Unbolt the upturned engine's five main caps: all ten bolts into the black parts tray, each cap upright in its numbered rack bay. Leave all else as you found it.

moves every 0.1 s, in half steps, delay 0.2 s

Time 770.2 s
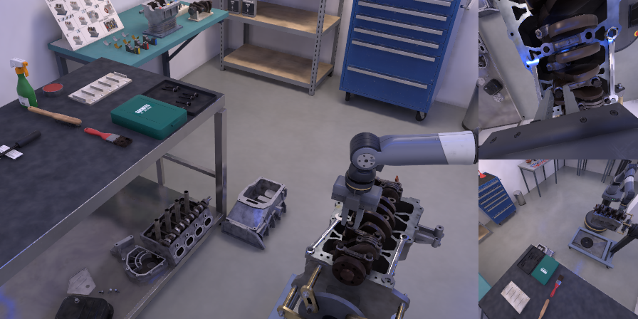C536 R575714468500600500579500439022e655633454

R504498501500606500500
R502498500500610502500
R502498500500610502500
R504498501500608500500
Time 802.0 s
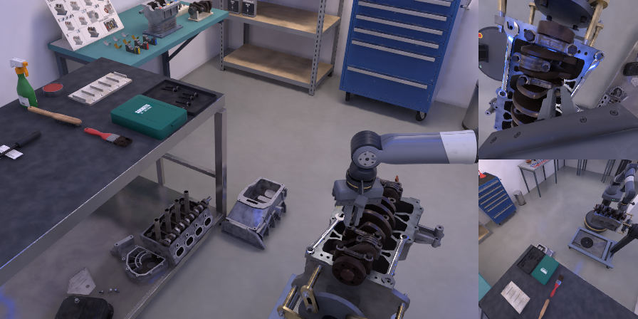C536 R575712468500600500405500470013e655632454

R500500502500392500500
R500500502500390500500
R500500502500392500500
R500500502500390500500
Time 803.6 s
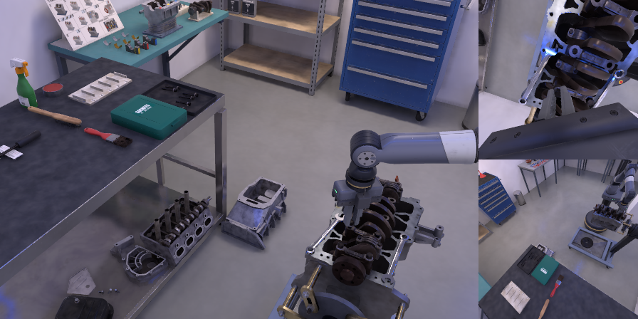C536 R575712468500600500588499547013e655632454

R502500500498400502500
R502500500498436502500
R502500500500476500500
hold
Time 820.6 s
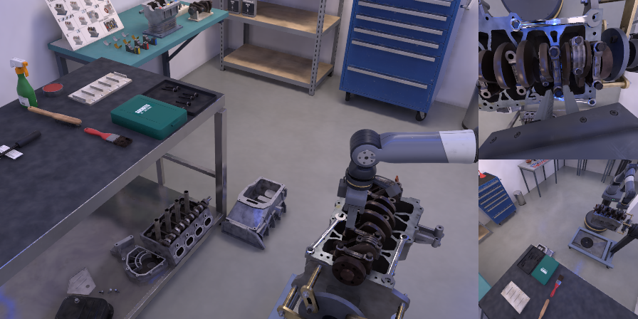C536 R575712468501600500453501412022e655632454

R504498501500608500500
R504498501500606500500
R502498500500606500500
R502498500500608500500
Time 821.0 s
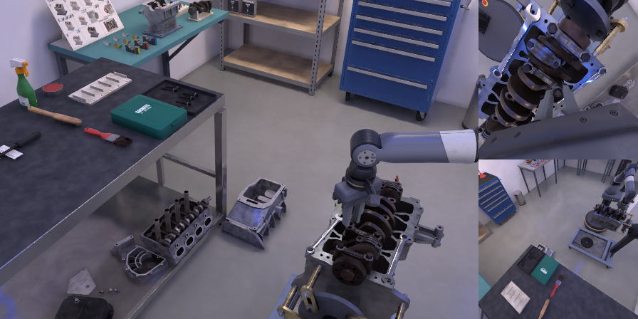C536 R575712468500600500404500473022e656632454

R502498500500610500500
R504498501502608502500
R504498501502608502500
R504498499500584500500
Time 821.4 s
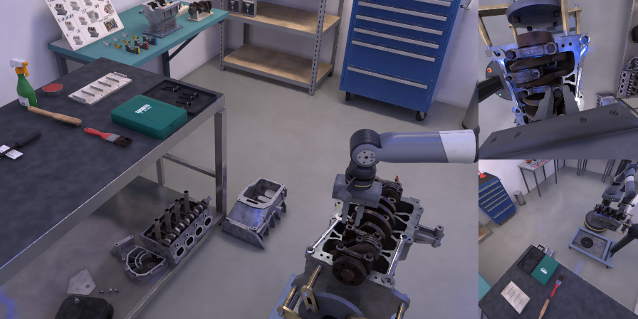C536 R575712468500600500419500559022e656632454

R504498501500540500500
R502498500500510500500
hold
R502500500500500500478
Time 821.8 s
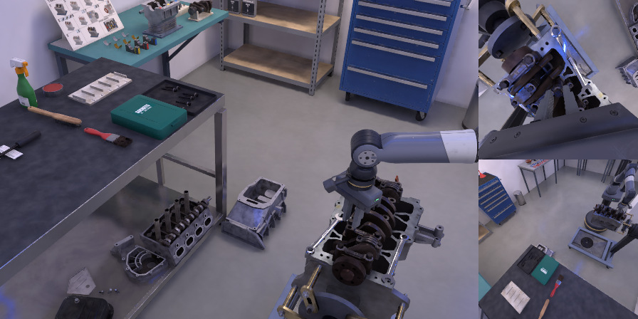C536 R575712468500600500439500579022e656632454

hold
R504498501
hold
hold
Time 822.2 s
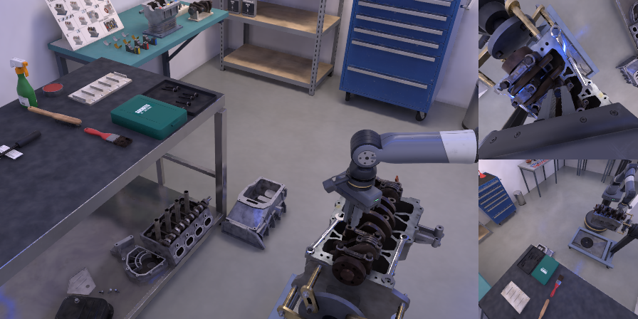C536 R575712468500600500439500580013e656632454

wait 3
R504496503500456500500
R504496503500410500500
R502496502500394500500
R502498502500394500500
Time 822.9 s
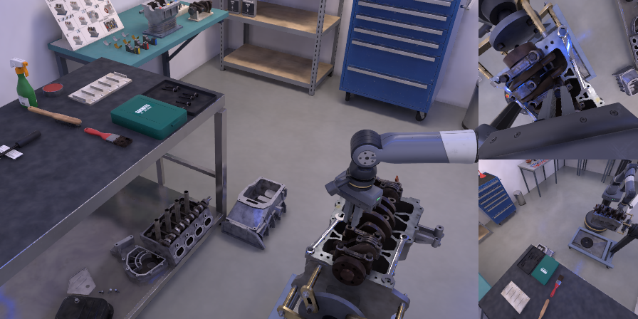C536 R575712468500600500417500556013e656632454

R502498502500392500500
R502498502498392500500
R502498502498392500500
R502498502500392500500
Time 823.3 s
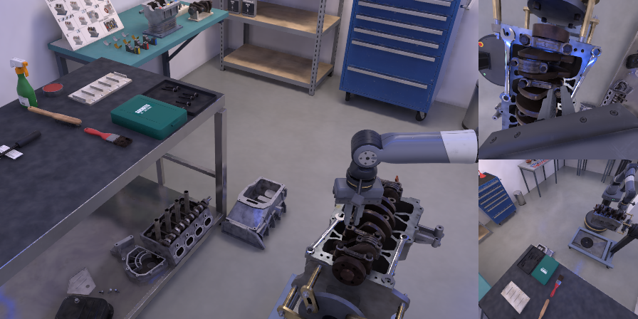C536 R575712468500600500402500479013e656632454

R502496502500392500500
R500496502500390500500
R500496502500394500500
R500498502500392502500
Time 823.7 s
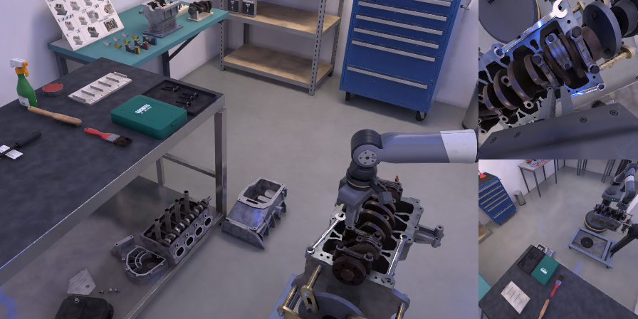C536 R575712468501600500456500410013e656632454

R500498500500392502500
R500496500500392500500
R500496500500392500500
R500496500500392502500
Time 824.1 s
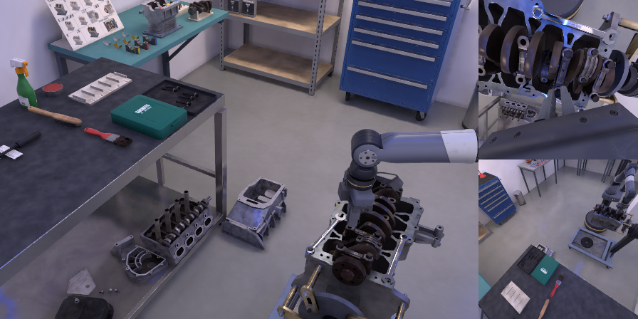C536 R575712468501600500524500403013e656632454

R500496500500392502500
R500496500500392500500
R500496500498394500500
R500496500498392500500
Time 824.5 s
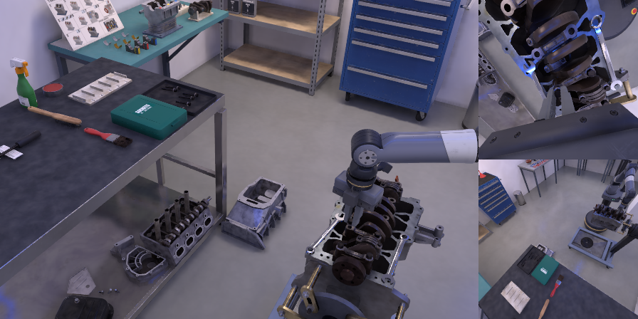C536 R575712468501600501587500451013e656632454

R500496500500390500500
R500496500500394502500
R502498500498394502500
R502498500500392500500
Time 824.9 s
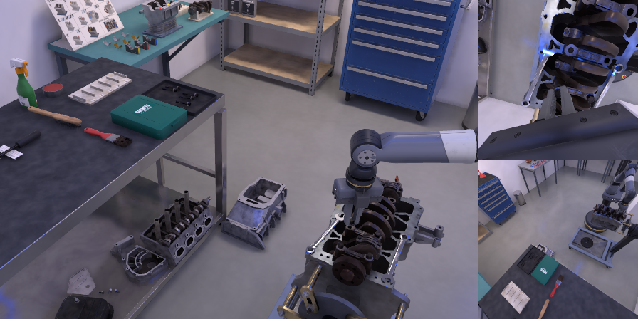C536 R575711468500600500592500538013e656632454

R502498500500392500500
R502498500500398500500
R502498500500438500500
R502498500500476500500
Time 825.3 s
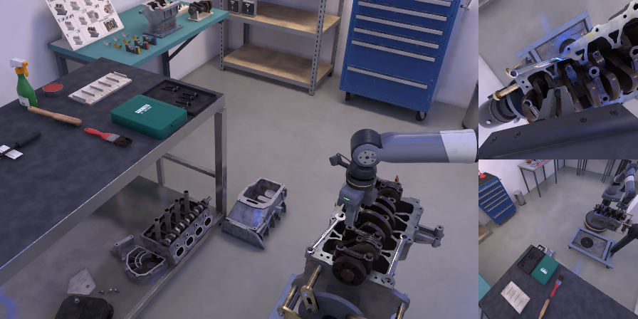C536 R575711468500600501548499588013e656632454

hold
hold
R504498501500502500514
R504498501500502500509
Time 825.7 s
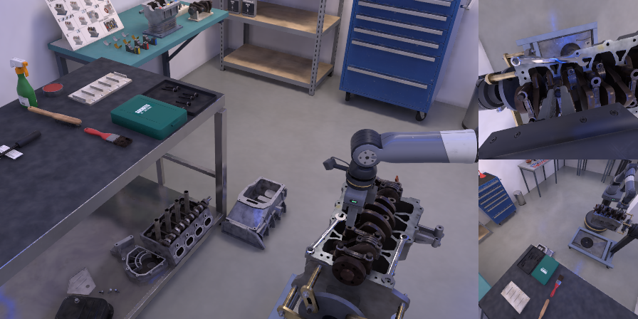C536 R575711468500600501538499593013e656632454

hold
hold
R502498500500506500500
R502498500500544500500
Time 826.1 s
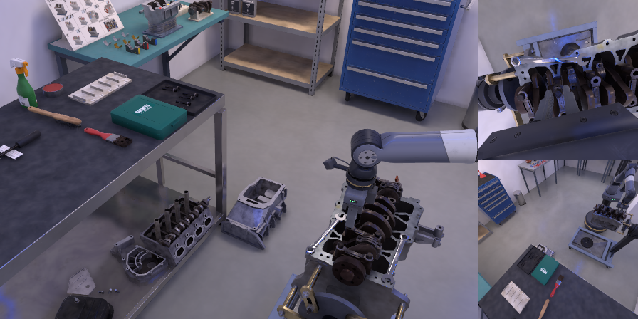C536 R575711468500600501539499592022e656632454

R502498500500584500500
R502498500500604502500
R502498500500608502500
R502496502500606500500
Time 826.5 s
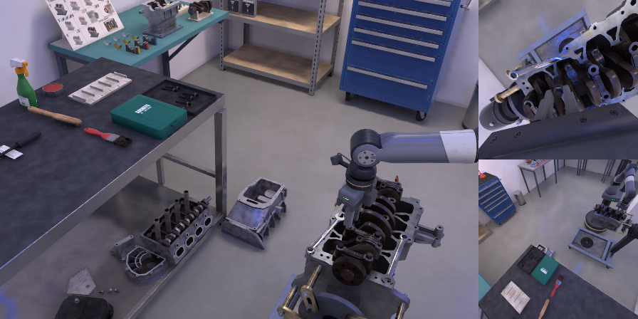C536 R575711468500600500585500552022e656632454

R502498502500608500500
R504498501500608500500
R504496501500606500500
R502498500500610500500
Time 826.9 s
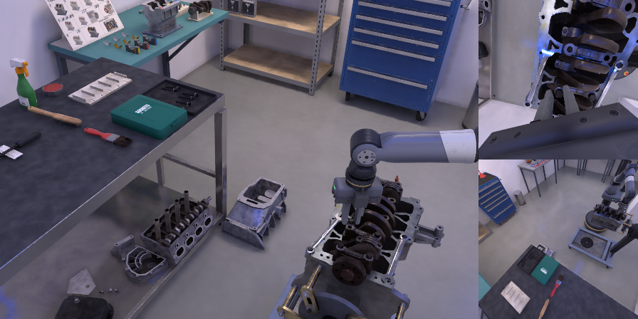C536 R575711468500600500599500485022e656632454

R502500500500608500500
R502498500500606500500
R504498501500606500500
R504498501500608500500
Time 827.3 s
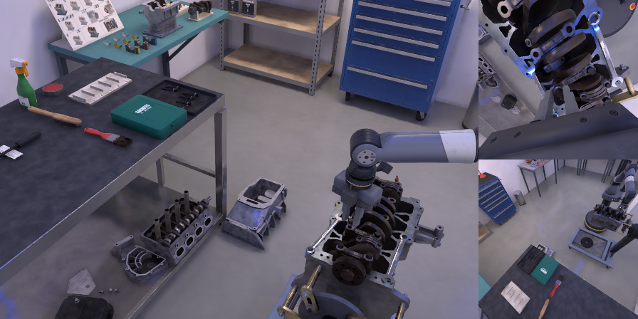C536 R575711468501600500558500418022e655632454

R504498501500608500500
R502498500502608500500
R502498500502608500500
R504498499500608502500
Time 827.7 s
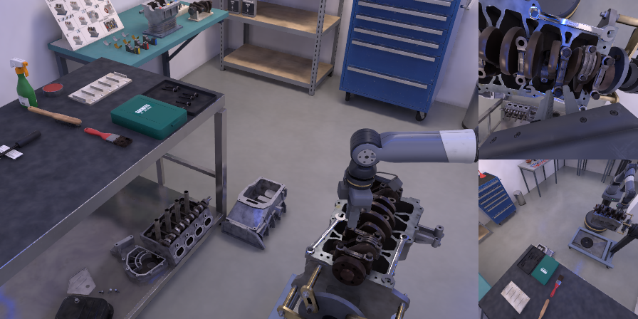C536 R575711468501600500481500402022e655632454

R504498501500608502500
R504498501500606500500
R502500500500608500500
R502498500500610500500
